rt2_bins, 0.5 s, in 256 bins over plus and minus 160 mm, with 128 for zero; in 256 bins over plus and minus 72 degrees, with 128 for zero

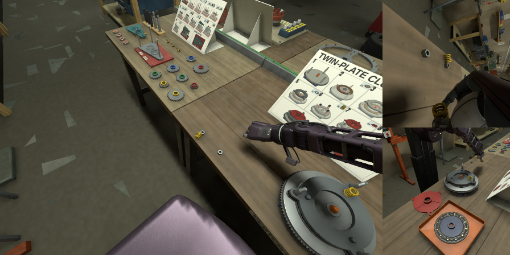R 479 149 922, 40 33 -85, -63 78 1, 9, tips 13 25 105, 13 56 105, 6 37 54, -8 34 49, -18 34 44. Base. Head 50 55. Camera 98 54 1430, 37 44 -82, 77 -64 0

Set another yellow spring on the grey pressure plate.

0 128 121 155 114 146 104 255 128 128 128 128 127 127 128 128 128 128 129 127 128 128 128 128 128 128 128 128
